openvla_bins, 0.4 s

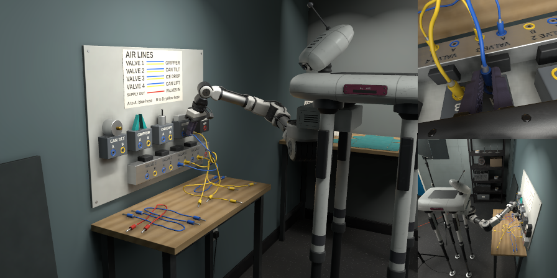R -92 -33 1983, -33 86 38, -51 17 -84, 14. Base. Camera 1491, 0 -98 -19

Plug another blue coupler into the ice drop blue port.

128 128 128 128 128 128 0 128 128 128
